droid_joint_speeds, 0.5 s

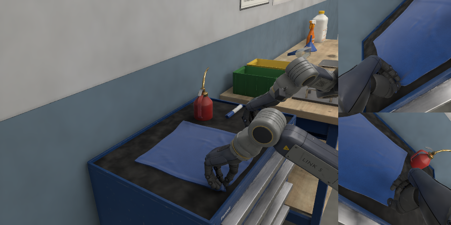R joints 98 58 -92 136 29 -99 66, 339 -358 56, 0 0 -100, 74 -67 0, 19, tips 15 30 124, 21 64 125, 4 64 125, -13 65 122, -27 67 109. L joints -35 45 -4 70 8 -78 -8, 512 -166 17, 0 0 -100, -68 74 0, 0, tips 16 -39 124, 21 -54 125, 4 -53 124, -12 -48 122, -28 -50 109. Torso joints 646. Camera 707 439 515, -9 -91 -41, -99 13 -6

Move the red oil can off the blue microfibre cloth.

[0.04, -0.02, -0.07, 0.01, -0.05, 0.03, 0.01, 0.79, 0.000, 0.000, 0.000, 0.000, 0.000, 0.000, 0.000, 0.000, 0.000, 0.000, 0.000, 0.000, 0.000, 0.000, 0.000, 0.00, 0.00, 0.00, 0.00, 0.00, 0.00, 0.00, 1.00, 0.000, 0.000, 0.000, 0.000, 0.000, 0.000, 0.000, 0.000, 0.000, 0.000, 0.000, 0.000, 0.000, 0.000, 0.000, 0.000]
